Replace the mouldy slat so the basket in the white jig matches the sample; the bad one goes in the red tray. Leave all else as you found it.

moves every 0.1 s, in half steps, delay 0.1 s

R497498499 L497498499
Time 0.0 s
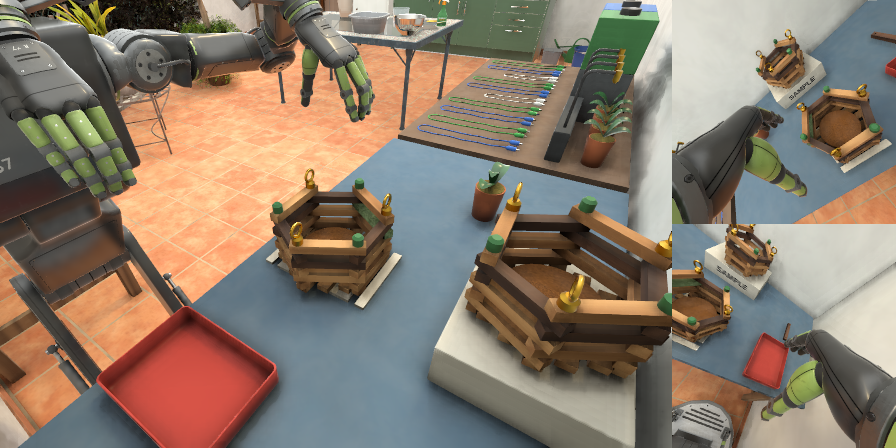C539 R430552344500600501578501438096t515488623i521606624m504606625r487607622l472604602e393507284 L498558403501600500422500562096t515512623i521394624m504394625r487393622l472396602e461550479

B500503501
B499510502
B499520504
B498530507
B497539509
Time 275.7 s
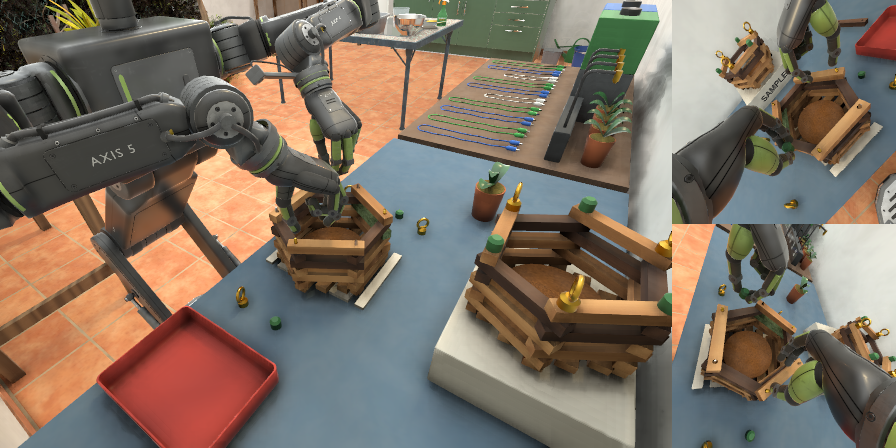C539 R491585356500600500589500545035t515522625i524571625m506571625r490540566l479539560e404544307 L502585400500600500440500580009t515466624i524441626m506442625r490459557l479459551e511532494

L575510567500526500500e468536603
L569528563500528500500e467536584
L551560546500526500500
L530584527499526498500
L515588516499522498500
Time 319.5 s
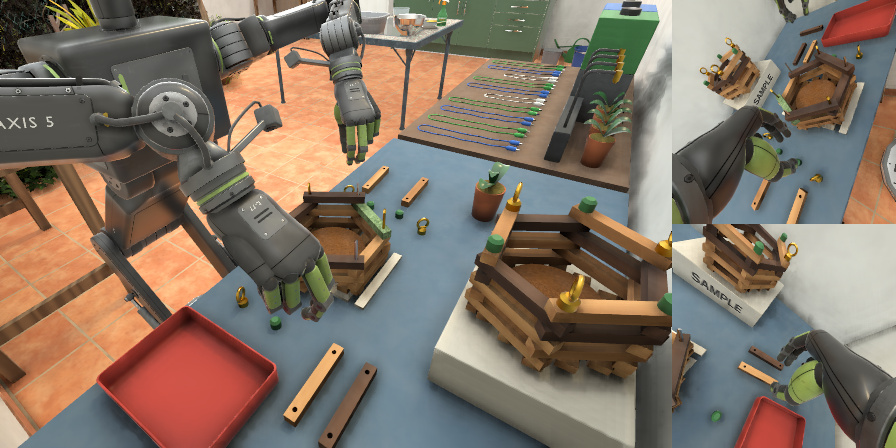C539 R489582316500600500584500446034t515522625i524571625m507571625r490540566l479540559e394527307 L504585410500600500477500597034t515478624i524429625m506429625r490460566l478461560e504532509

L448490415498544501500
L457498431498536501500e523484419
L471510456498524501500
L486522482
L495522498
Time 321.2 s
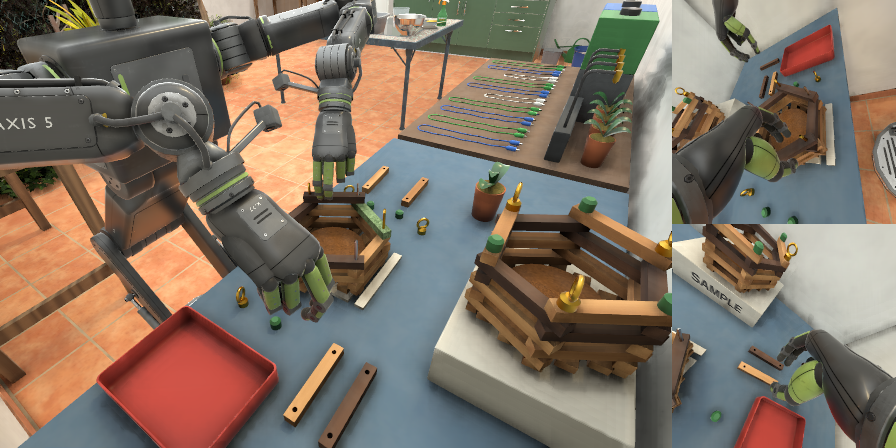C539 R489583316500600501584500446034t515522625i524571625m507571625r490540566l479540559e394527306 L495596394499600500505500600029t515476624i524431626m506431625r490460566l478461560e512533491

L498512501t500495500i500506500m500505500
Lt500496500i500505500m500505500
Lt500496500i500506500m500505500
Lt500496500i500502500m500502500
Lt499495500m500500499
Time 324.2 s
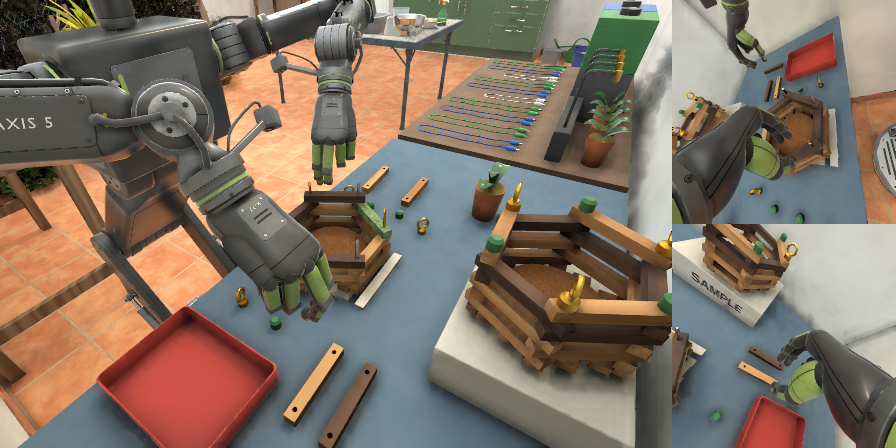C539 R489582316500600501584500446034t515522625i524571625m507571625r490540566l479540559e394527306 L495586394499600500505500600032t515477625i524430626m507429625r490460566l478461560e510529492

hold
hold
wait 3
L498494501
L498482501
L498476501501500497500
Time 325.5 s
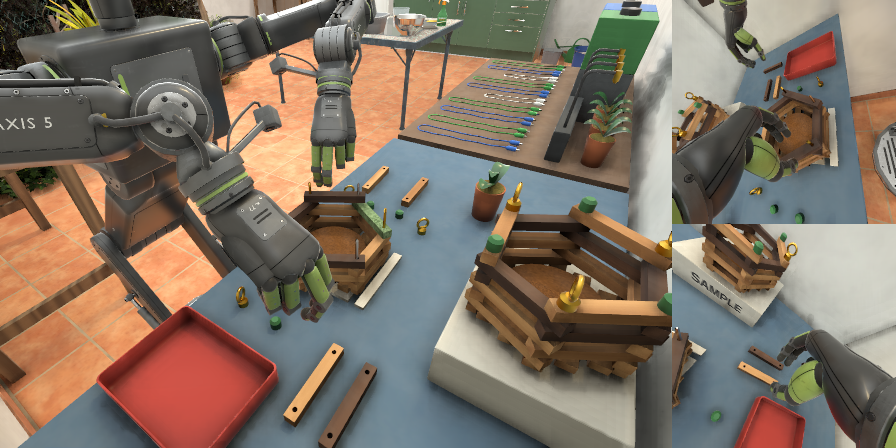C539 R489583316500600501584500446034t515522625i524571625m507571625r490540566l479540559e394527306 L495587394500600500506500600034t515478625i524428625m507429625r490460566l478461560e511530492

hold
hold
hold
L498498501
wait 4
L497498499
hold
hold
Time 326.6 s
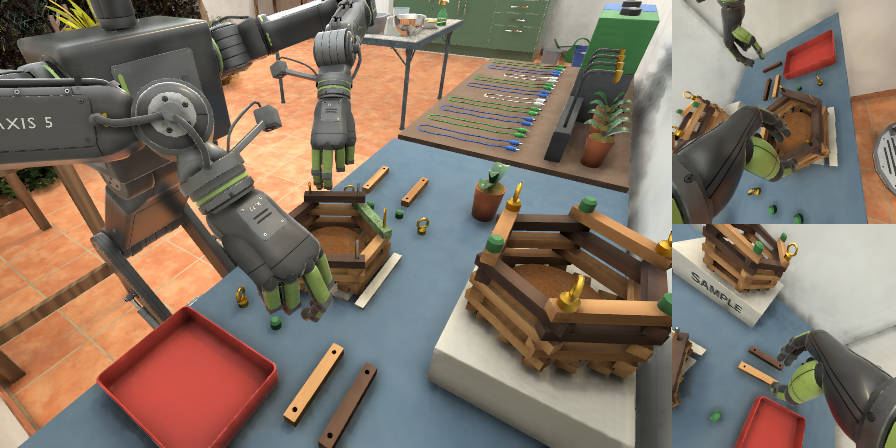C539 R489582316500600501584500446034t515522625i524571625m507571625r490540566l479540559e394527306 L495588393500600500506500600034t515478625i524428625m507429625r490460566l478461560e511530492

L499512503
L502524504
L502532504
L499534503t500493500i500504500m500505500e504510498
L499528503
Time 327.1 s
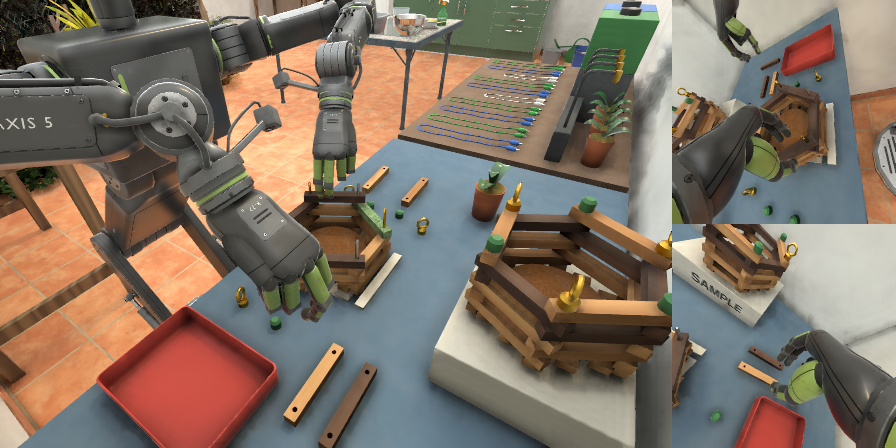C539 R489583316500600501584500446034t515522625i524571625m507571625r490540566l479540559e394527306 L496595394500600500505500600032t515477625i524429625m507430625r490460566l479461560e512532491

L498522501t500494500i500505500m500505500
L496512502t500495500i500505500m500505500
Lt500496500i500505500m500505500
Lt500496500i500505500m500505500
Lt499495500i500505500m500505500
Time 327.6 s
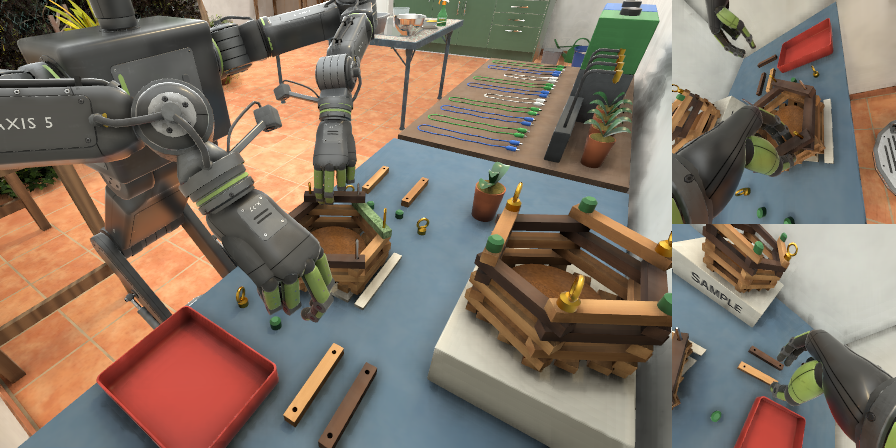C539 R489582316500600501584500446034t515522625i524571625m507571625r490540566l479540559e394527306 L495598394500600500506500600016t516469625i524437625m507437626r490460566l479461560e512534491

Lt499500500i500505500m500500499
Lt500496499i499501500m500502499
Lt501491497i499502499m499504498r500500498l500500498
Lt501488496i499504498m499506498r500500497l501500497
Lr500500497
Lt501489497i499506498m500507498r500500497l501499497
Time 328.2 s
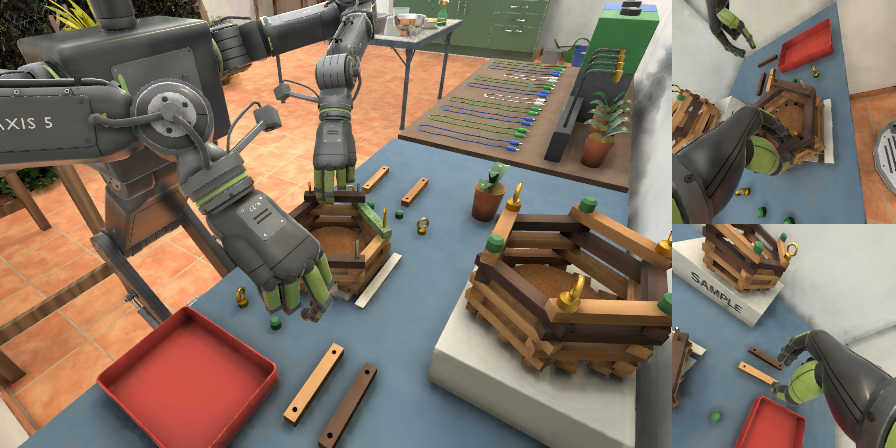C539 R489582316500600501584500446034t515522625i524571625m507571625r490540566l479540559e394527306 L495598394500600500506500600014t515467624i524438625m506438625r490460564l479461557e512534491

L500496500r500500497
L500484500m500506498r500500497l500500498
L498470501r500500497l500500498
L499460503l500500498
L499458503r500499497l500499498
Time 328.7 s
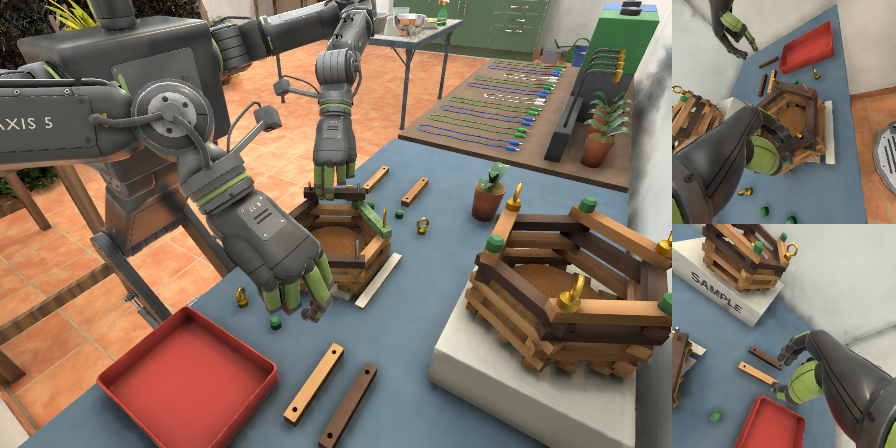C539 R489583316500600501584500446034t515522625i524571625m507571625r490540566l479540559e394527306 L496594394500600500505500600012t515467624i524439625m507439626r490460559l479460554e511532492

L498458501l500499498
L498464501
L498478501r500499499l500499499
hold
L498498501
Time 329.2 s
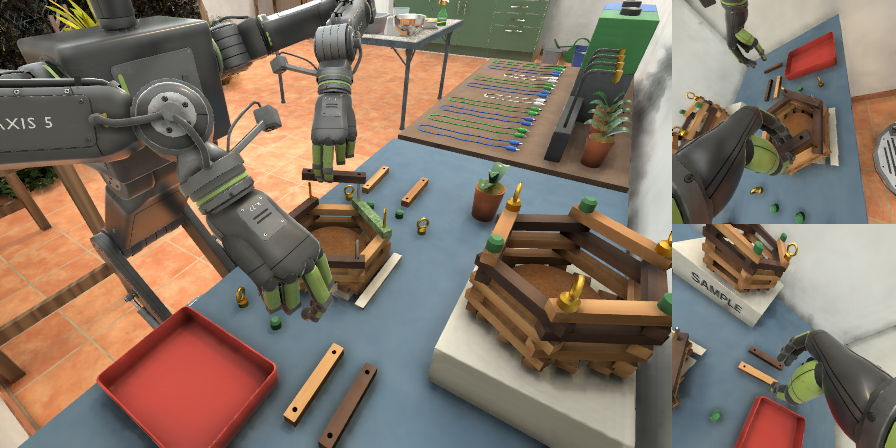C539 R489582316500600501584500446034t515522625i524571625m507571625r490540566l479540559e394527306 L496586394500600500505500600013t515467625i524439625m507439626r490459557l479458551e511529492

Lr499499499
hold
L498498501
L502498504
L512498514500492500500e495496515
L525498529500482500500e490496534
L544496549499470498500e483506554
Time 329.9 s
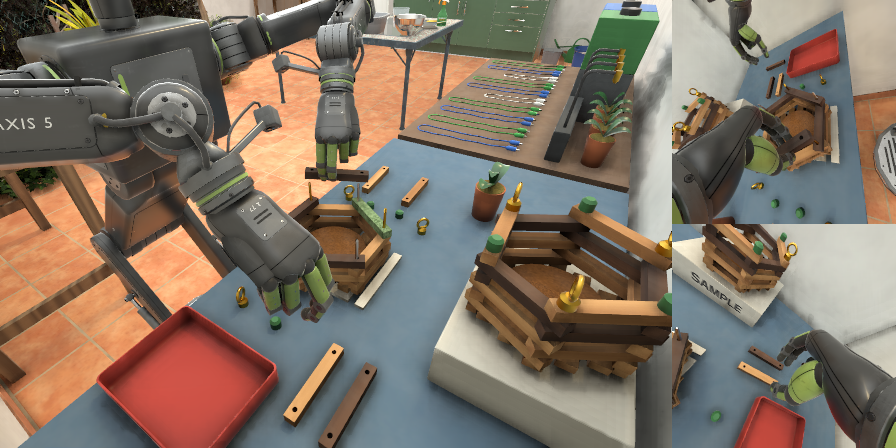C539 R489582316500600501584500446034t515522625i524571625m507571625r490540566l479540559e394526306 L499586397500600500499500600013t515467625i524439625m507439626r490458556l478458551e509529496

L562496568500460500500e476514568
L572496577500454500500e471520577
L575500580500452500500e468524571
L575514580502450499500e469526562
L571532575502448499500e473528550
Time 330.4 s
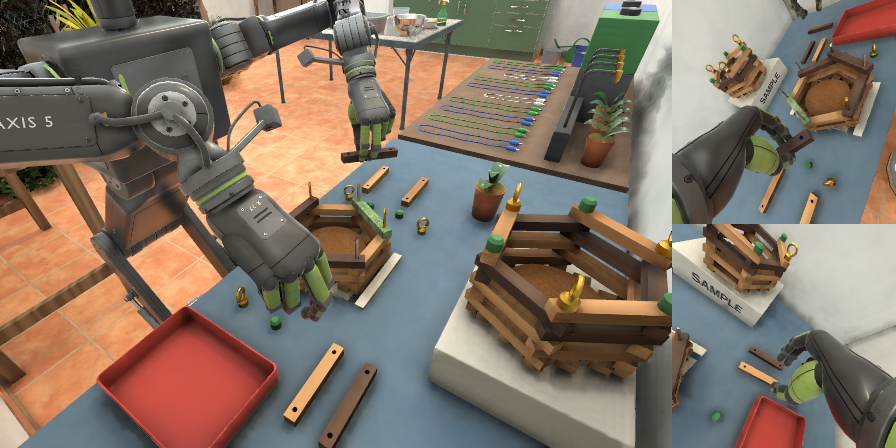C539 R489582316500600501584500446034t515522625i524571625m507571625r490540566l479540559e394527306 L518587418500600500457500590013t515467625i524439625m507439626r490458556l478458551e501535516

L560558562502446499500
L549580551502448499500
L541586544502452499500
L534580536501458497500
L521564524501472497500
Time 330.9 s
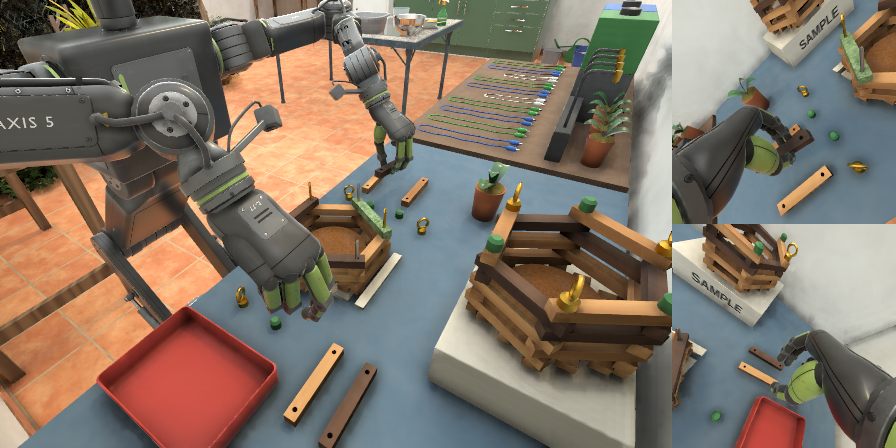C539 R489582316500600501584500446034t515522625i524571625m507571625r490540566l479540559e394527306 L532607432500600500421500561013t515467625i524439625m507439626r490458556l478458551e498543521

L510548513500484500500
L503538507500492500500
L499530503
L497516499
hold
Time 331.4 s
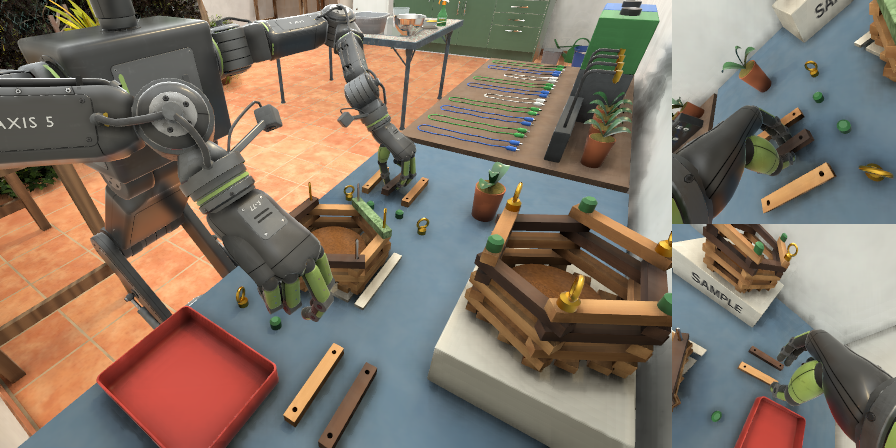C539 R489582316500600501584500446034t515522625i524571625m507571625r490540566l479540559e394527307 L534617434500600500416500554013t515467625i524439625m507439626r490458556l478458551e500546520

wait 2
L498500501
L498504501e502494499
L498508501
L498508501
L498510501
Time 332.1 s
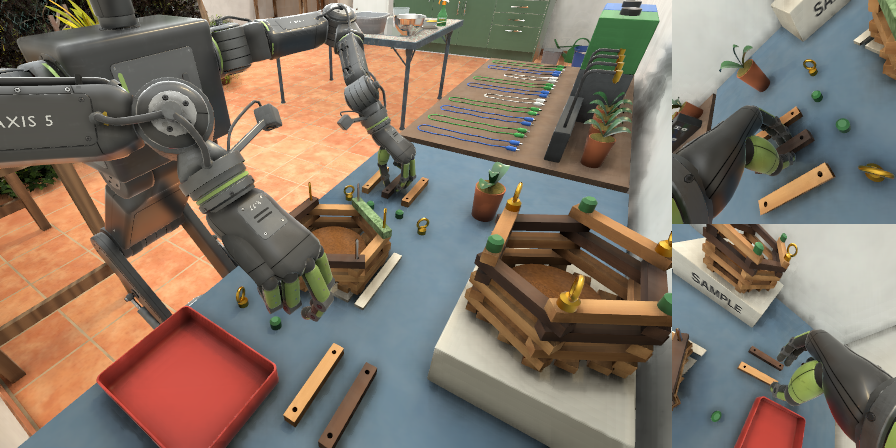C539 R489582316500600500584500446034t515522625i524571625m507571625r490540566l479540559e394526306 L534619434500600500416500555013t515467625i524439625m507439625r490458556l478458551e500545519

L498496501
hold
hold
hold
hold
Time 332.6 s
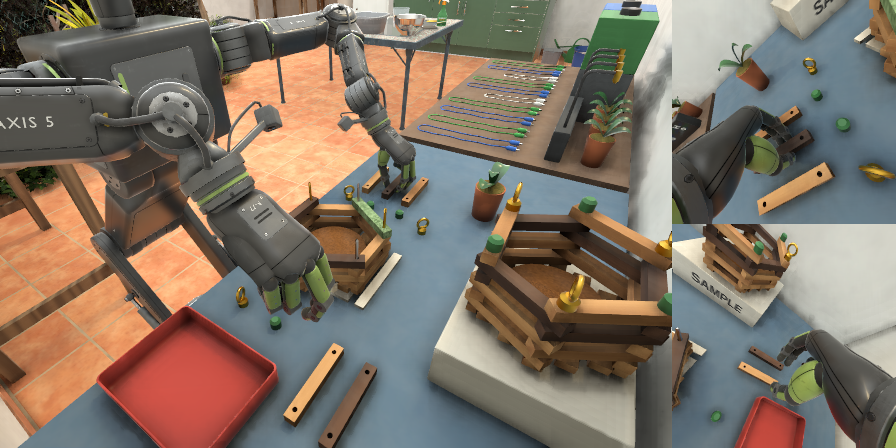C539 R489583316500600501584500446034t515522625i524571625m507571625r490540566l479540559e394526306 L534619434500600500416500555013t515468625i524439625m507439625r490458556l478458551e500545519

hold
R500498515500492500500 Lt500491497i500503499m500505498
R506498536500484500500 Lt500497500i500501500m500502500
R515498563500472500500 Lt500501500i500499500m500499500
R520500587500460500500 L498494501t500503500i500497500m500497500
R522500603500452500500e535496512 L498480501t500505500i500495500m500495500
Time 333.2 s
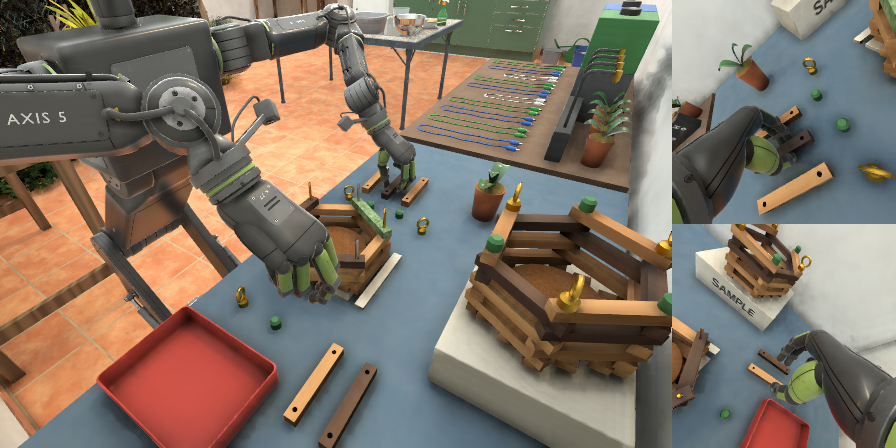C539 R491582327500600500592500460034t515522625i524571625m507571625r490540566l479540559e398527307 L534619434500600500416500555016t515469625i524438625m507438626r490458556l478458551e500545519

R523500609500448500500e544494517 L496460502500502500500t500510499i500490500m500490499r500500503l501502502
R524498613500446500500e549498519 L492440507500514500500t500507499i500493500m500493499r500501504l500501503
R524500613502448499500e554504521 L487424516500526500500r500502507l500502506
R524500613502448499500e558506526 L486408523500536500500r500500504
R523500609502448499500e560510530 L483400526500542500500r500500504l500500503
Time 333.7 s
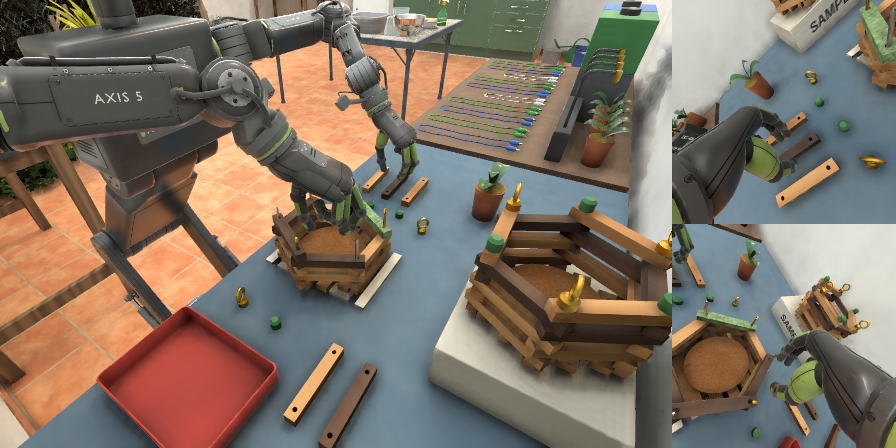C539 R499583357500600500600500509034t515522625i524571625m507571625r490540566l479540559e413526314 L533604437500600500424500565034t515478624i524429625m507429625r490459562l478460556e493543527

R522500601502450499500e558514531 L483396526498544501500l500500502
R518506588502456499500 L482398525498544501500r500500502
R511518558501472497500 L485408521500540500500
R502532527499488498500 L486424519500532500500r500501501l501500501
R499536509500496500500 L490446513500522500500
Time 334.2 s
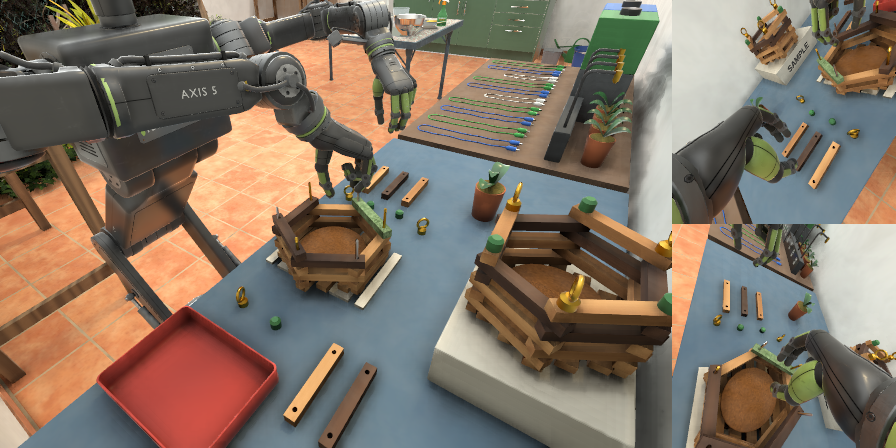C539 R504586380500600500590500545034t515522625i524571625m507571625r490540566l479540559e424531320 L529578444500600499455501589034t515478624i524429625m507429625r490459565l478461559e487544533

R498532501 L492468507500512500500r500501501
R497518499 L494486502503506501500
hold
L497498499500500500500
L498498501
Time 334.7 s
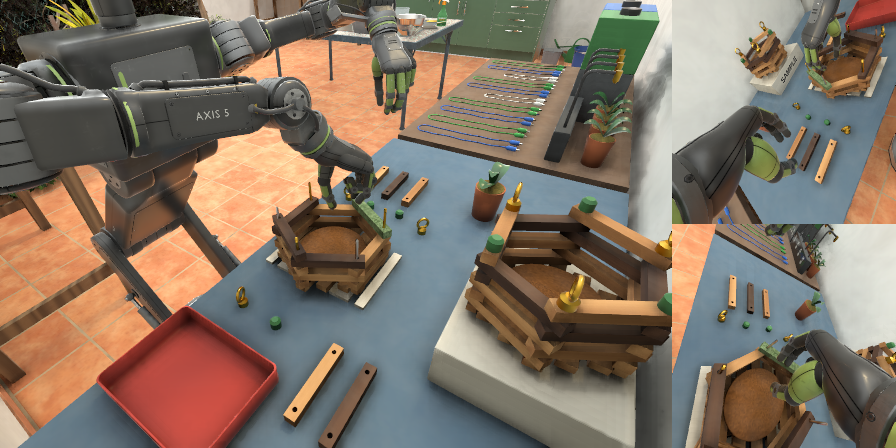C539 R504592381500600500589500546034t515522625i524571625m507571625r490540566l479540559e425533320 L528572445500600500463500593034t515478624i524429625m507429625r490460566l479461560e487543533

hold
hold
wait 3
R496498495 L497498497
hold
hold
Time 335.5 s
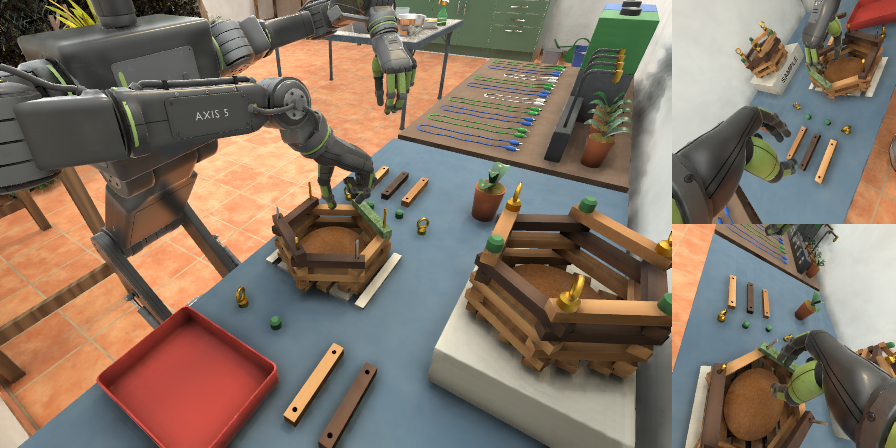C539 R504592380500600500589500545034t515522625i524571625m507571625r490540566l479540559e425533320 L528573445500600500463500593034t515478624i524429625m507429625r490460566l479461560e487543533

hold
R509506507
R522512513
R530516516500502500500
R532518515e530508527
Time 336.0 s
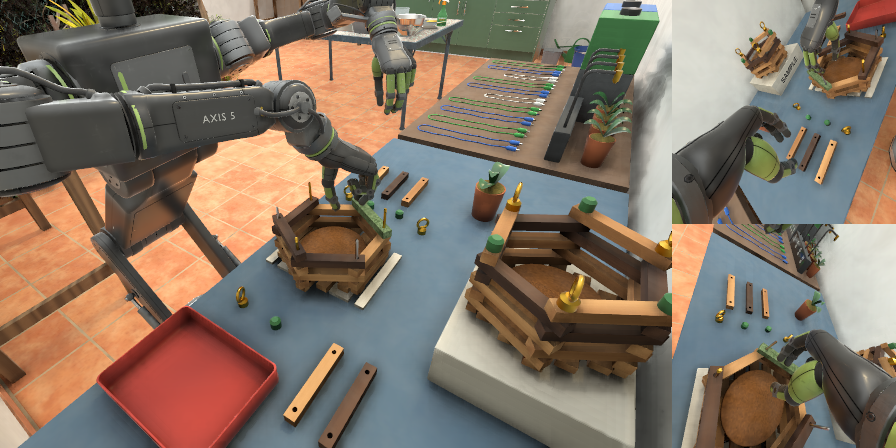C539 R508594382500600500589500545034t515522625i524571625m507571625r490540566l479540559e429535323 L528573445500600500463500593034t515478624i524429625m507429625r490460566l479461560e487543533

R529520514
R525522514t500505500i500496500m500495500
R514526507
R503526501t500505500i500496500m500495500
R496516500t500505500i500496500m500495500
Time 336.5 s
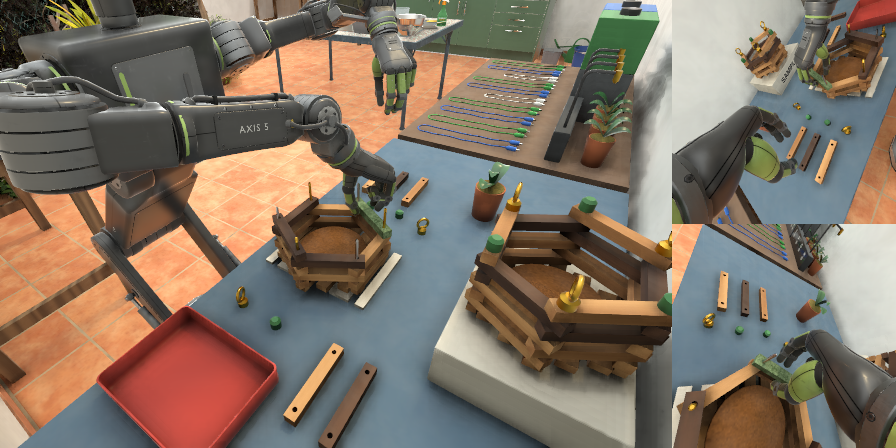C539 R515601385500600500589500545026t515526625i524567625m507567625r490540566l479540559e434539327 L528573445500600500463500593034t515478624i524429625m507429625r490460566l479461560e487543533

R496504500t500505500i500496500m500495500
Rt500505500i500496500m500495500 L496496500
Rt500505500i500496500m500499500
Rt500505500i500495500
Rt500503499i499499500m499497499
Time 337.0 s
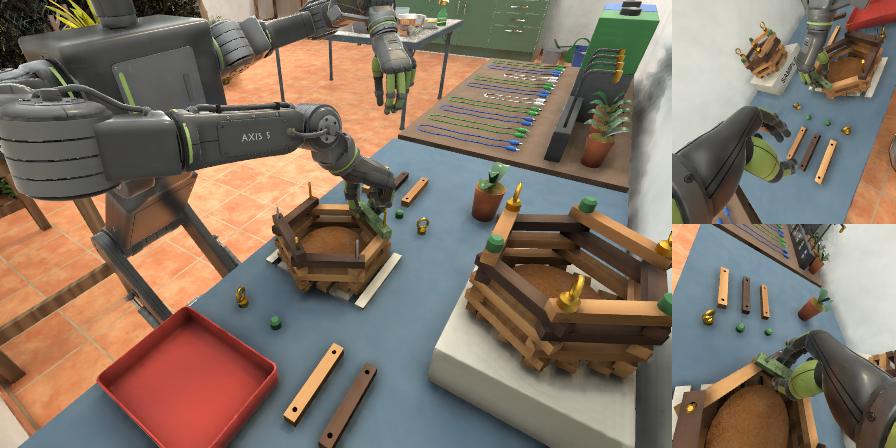C539 R514603385500600500589500545016t515532625i524562626m507563626r490540566l479540559e434540327 L528572445500600500463500593034t515478624i524429625m507429625r490460566l479461560e487543533

Rt500507498i499498499m499494498r500500498l500500499
Rt501510496i499496498m499493497r500500497l500500497
Rr500500497
Rt501510497i499495499m500493498r500500497l501500498
R497496499r500500497l501501498
R497484499r500500497l500500498
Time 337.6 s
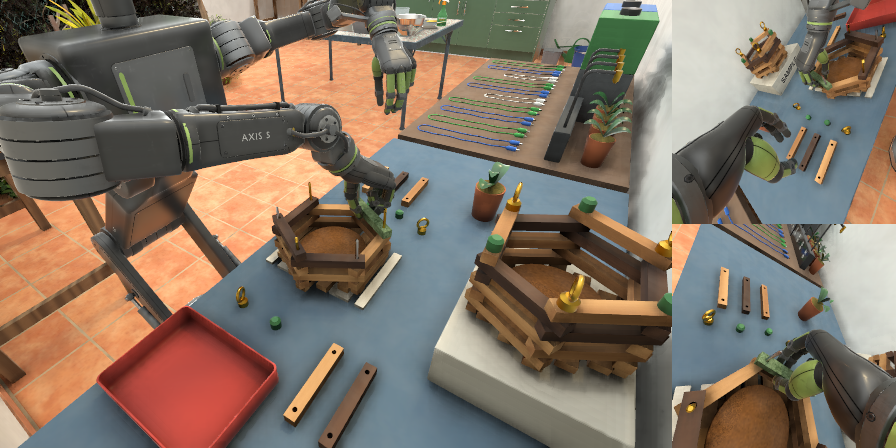C539 R514603385500600500589500545014t515533624i523562625m506562626r490540562l479540556e434540327 L528572445500600500463500593034t515478624i524429625m507429625r490460566l479461560e487543533

R497470499r500500497l500500498
R497462499
R496458500t500508498i500496499m500495498r500501497l500501498
R497456499l500501498e497472503
R497458499l500501498e497476503
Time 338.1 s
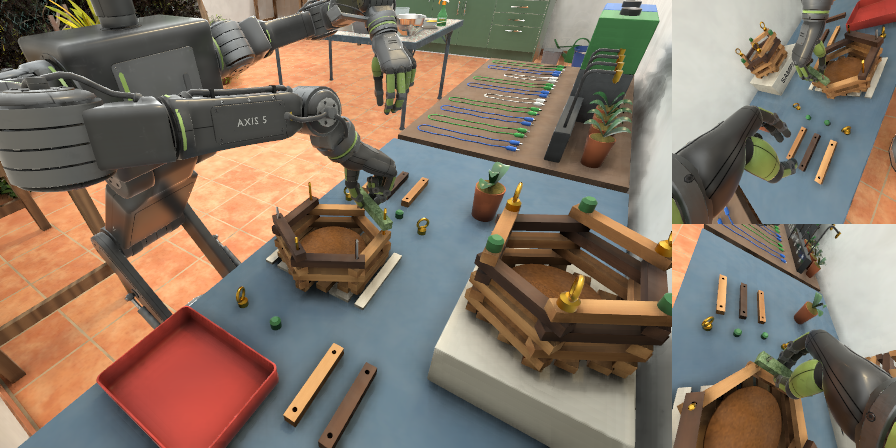C539 R514594385500600500589500545009t515536624i523560625m506559625r491541558l479541553e433535327 L528572445500600500463500593034t515478624i524429625m507429625r490460566l479461560e487543533

R497460499r499501499e496482502
R497464499t501509497l500501499
R497476499
Rr500501499
hold
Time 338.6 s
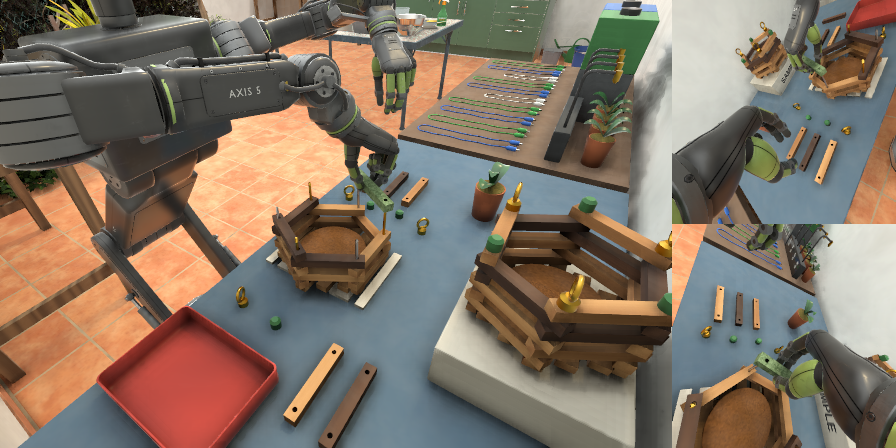C539 R514586385500600500589500545012t516534624i524561625m507560626r490542556l478542551e433531328 L528572445500600500463500593034t515478624i524429625m507429625r490460566l479461560e487543533

hold
R487498488500510500500
R472498473500522500500
R452498450499540498500
R436496433499554498500
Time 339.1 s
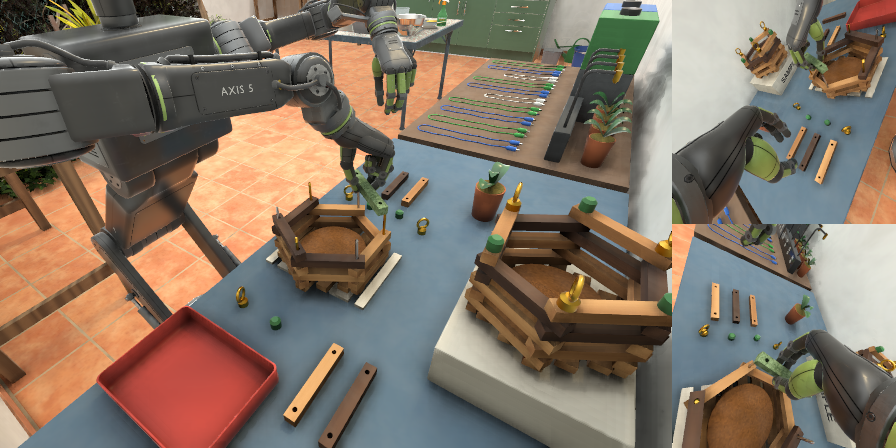C539 R511586381500600500594500534014t516533625i524561626m507561626r490543556l478542551e427528323 L528572445500600500463500593034t515478624i524429625m507429625r490460566l479461560e487543533

R425496420500564500500
R420496414500568500500e435470466
R418496410500570500500e434474471
R419496412498572501500e440482475
R419498412499572503500e443490478
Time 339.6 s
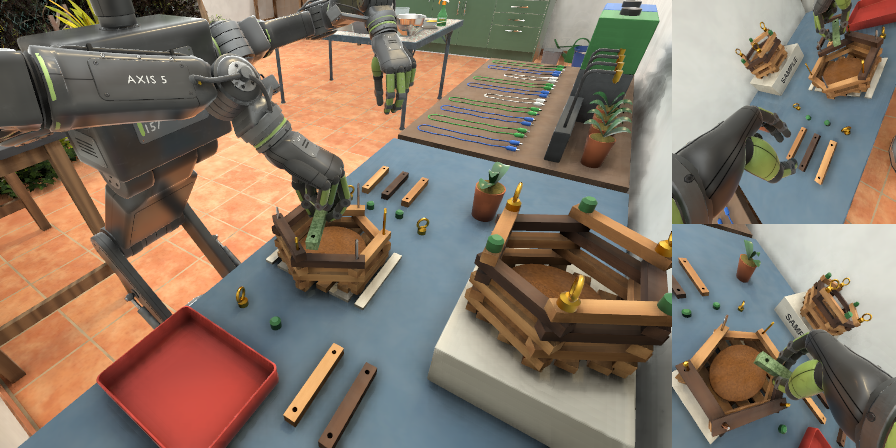C539 R490586358501600500596499472014t516533625i524561626m507561626r490543556l478542551e408521313 L528572445500600500463500593034t515478624i524429625m507429625r490460566l479461560e487543533

R419498412499572503500e447490481
R416500411498572501500e448496482
R417508413498572501500e453502485 L497498499
R423530417499574503500e468514485
R430550423499574503500e484524487
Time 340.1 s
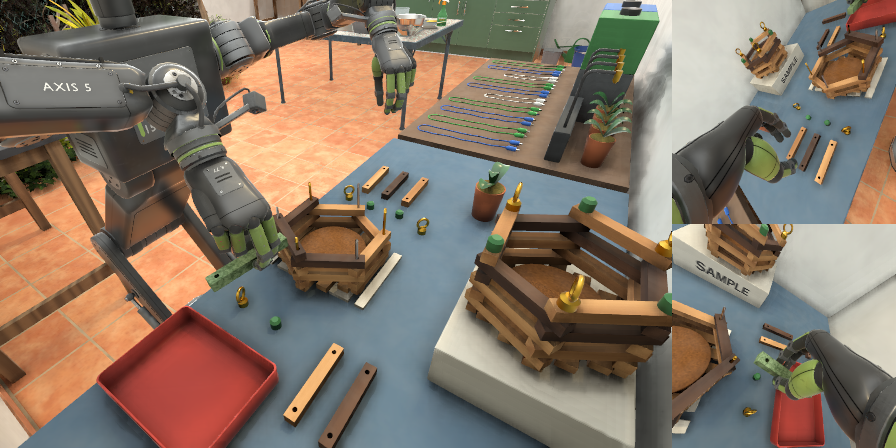C539 R469587335502600500557499418014t516533625i524561626m507561626r490543556l478542551e394522308 L528572445500600500463500593034t515478624i524429625m507429625r490460566l479461560e487543533

R439562434499568503500e492532486
R448562446499560503500e500532489
R463548461499544503500
R475530476498528501500
R485514489500514500500
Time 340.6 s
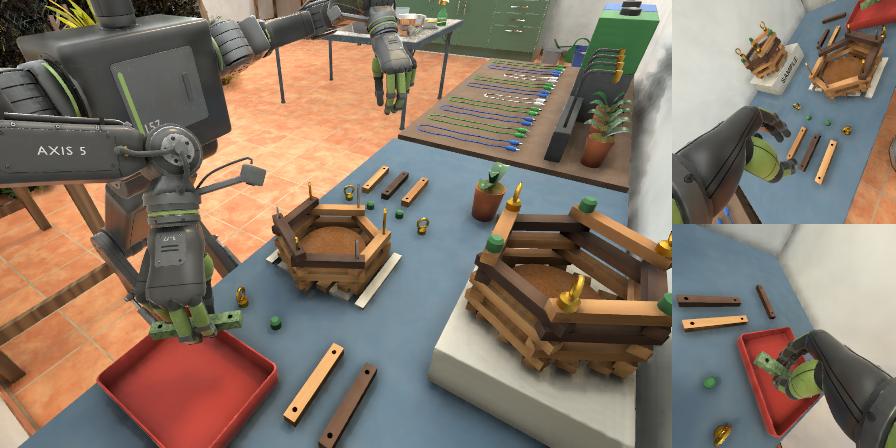C539 R455602320500600500507500400014t516533625i524561626m507561626r490543556l478542551e393529305 L528572445500600500463500593034t515478624i524429625m507429625r490460566l479461560e487543533

hold
R498498501
hold
hold
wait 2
R501514487
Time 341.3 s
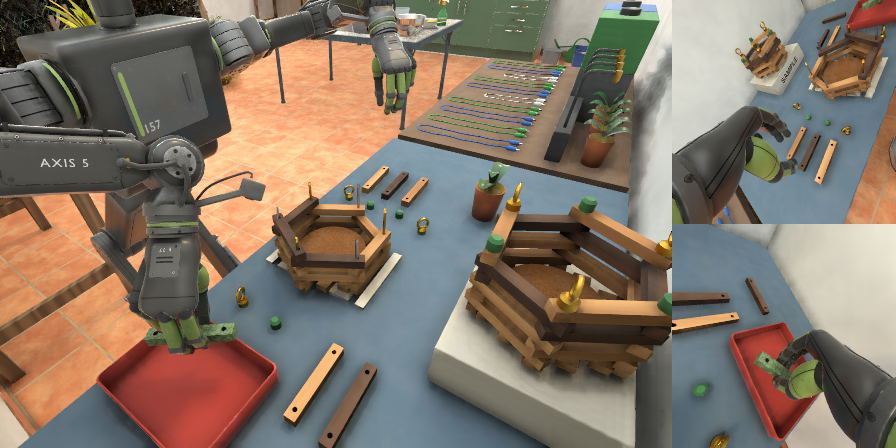C539 R454603319500600500503500400014t516533625i524561626m507561626r490543556l478542551e393530305 L528572445500600500463500593034t515478624i524429625m507429625r490460566l479461560e487543533

R503530475
R503540475
R501542482
R499540492
R497532499e512510502
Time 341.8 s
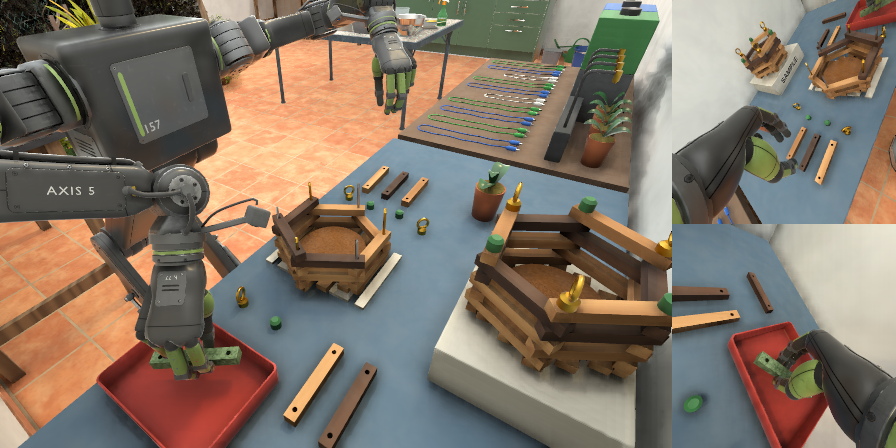C539 R456613314500600500503500400014t516533625i524561626m507561626r490543556l478542551e394536304 L528572445500600500463500593034t515478624i524429625m507429625r490460566l479461560e487543533

R497518499
hold
hold
R498498501
hold
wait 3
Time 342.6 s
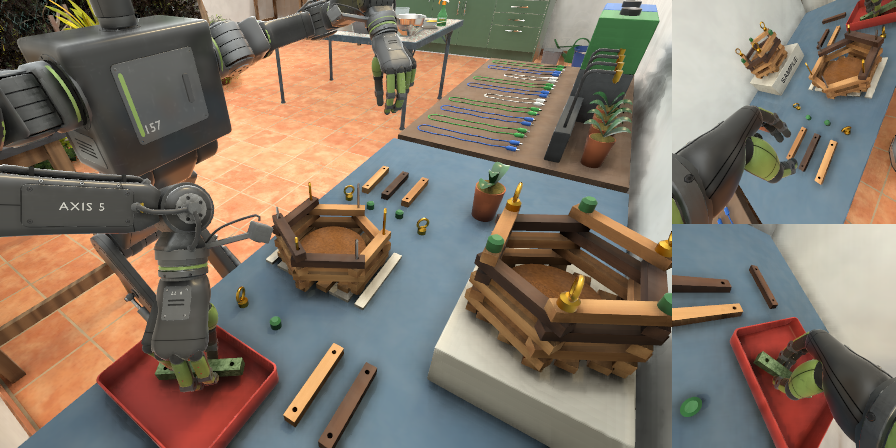C539 R456616314500600500503500400014t516533625i524561626m507561626r490543556l478542551e395536304 L528572445500600500463500593034t515478624i524429625m507429625r490460566l479461560e487544533

R498498501
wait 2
R498500501
R498504501
R497506499
R497508499
R497508499
R498508501
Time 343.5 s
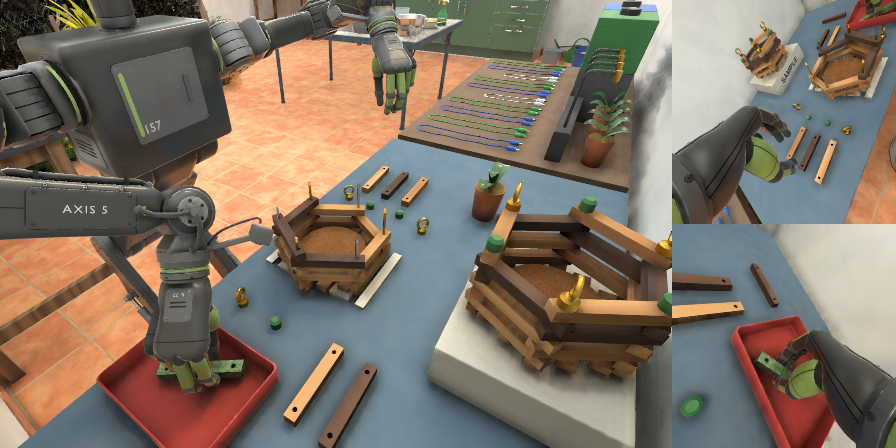C539 R456618314500600500503500400014t516533625i524561626m507561626r490543556l478542551e395537304 L528572445500600500463500593034t515478624i524429625m507429625r490460566l479461560e487544533

R498498501
hold
hold
hold
hold
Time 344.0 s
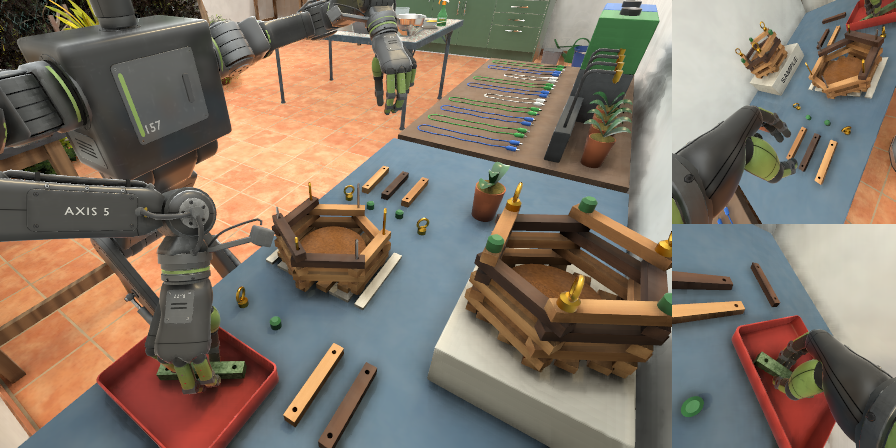C539 R456618314500600500503500400014t516533624i524561626m507561626r490543556l478542551e395537305 L528572445500600500463500593034t515478624i524429625m507429625r490460566l479461560e487544533

hold
Rt501509498i499496499m500496499
Rt500503499i500499499m500499499
Rt500499500i500501500m500501500
Rt500497500i500503500m500503500
Rt500495500i500505500m500505500
Rt500489500i500509500m500511500r500500503l501498502
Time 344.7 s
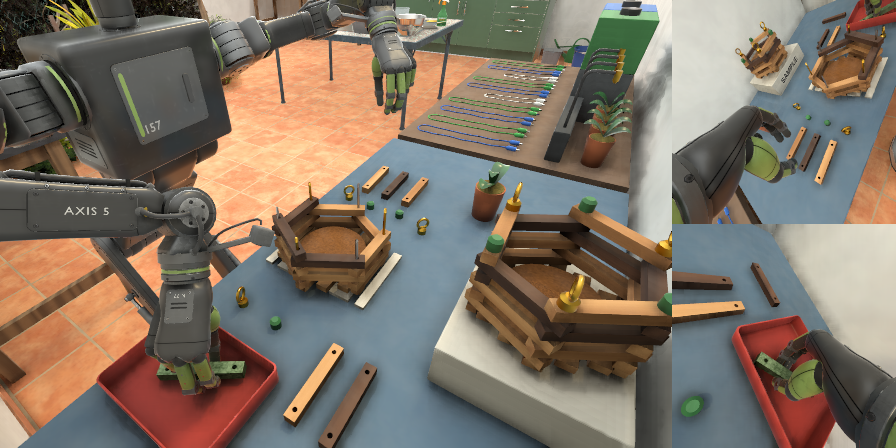C539 R456618314500600500503500400020t516530625i524565626m507564626r490543556l478542551e395537304 L528572445500600500463500593034t515478624i524429625m507429625r490460566l479461560e487544533

Rt499492500i500507500m500508500r500499504l500499503
Rm499504500r500498507l500498505
Rr500499504
Rr500501503
Rt500501500r500500502l500500502
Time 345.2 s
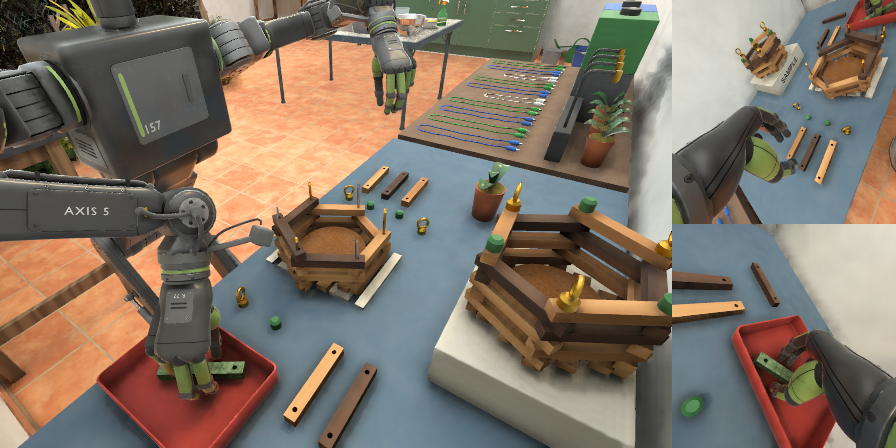C539 R456618314500600500503500400035t515522625i524572626m506572626r490542563l478539557e395537304 L528572445500600500463500593034t515478624i524429625m507429625r490460566l479461560e487544533

Rr500500502
R497496499l501500502
R497480499r500500502
R497460499r500499501
R497448499r500499501l500500501
R502444495
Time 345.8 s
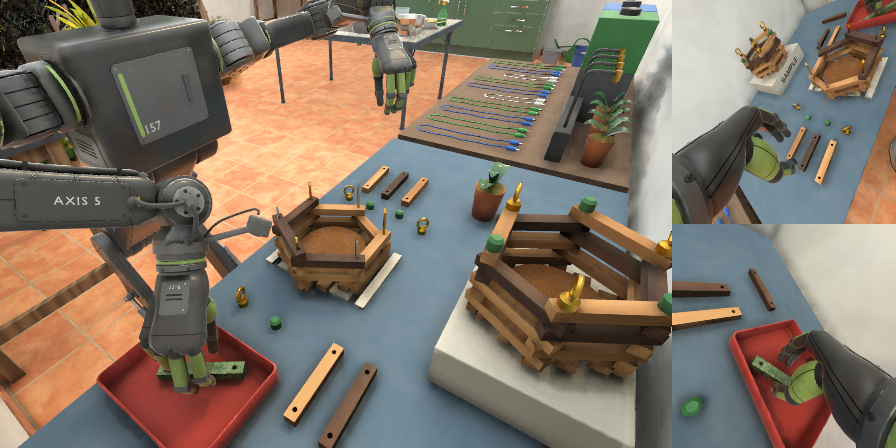C539 R456611314500600500503500400034t515523625i524572626m506572626r490541566l479539559e393534304 L528572445500600500463500593034t515478624i524429625m507429625r490460566l479461560e487544533

R519454477500512500500
R538468456500524500500e530482511
R556484436500530500500
R568492423500532500500
R571498419500532500500
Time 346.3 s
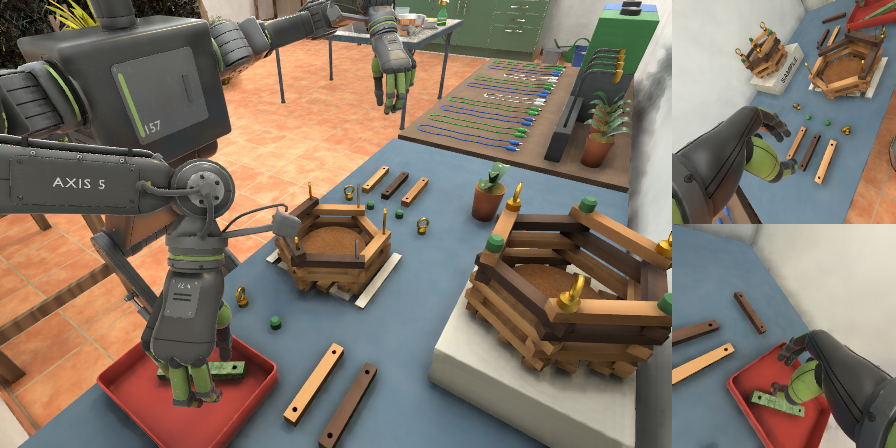C539 R468604300500600500482500402034t515523625i524572626m506572626r490540566l479539559e402532307 L528572445500600500463500593034t515478624i524429625m507429625r490460566l479461560e487544533

R569500420500534500500e577516529
R562500425497530499500
R558500431497526499500
R550506441497524499500
R538516455497524499500
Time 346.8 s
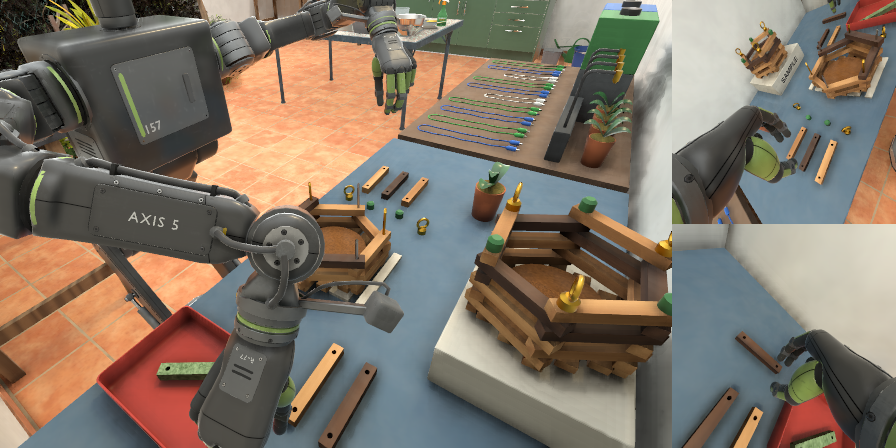C539 R485604281499600501455500410034t515523625i524572626m506572626r490540566l479539560e423539317 L528572445500600500463500593034t515478624i524429625m507429625r490460566l479461560e487544533

R529522465497522499500
R517526478497514499500
R505530491
R497520497
R496508500
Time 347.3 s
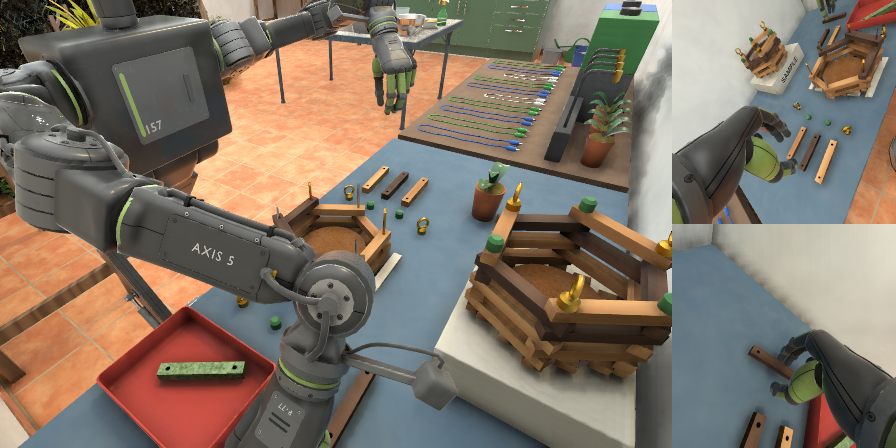C539 R490611276500600500446500416034t515523625i524572626m506572626r490540566l479539560e433549326 L528572445500600500463500593034t515478624i524429625m507429625r490460566l479461560e487544533

hold
hold
hold
hold
hold
hold
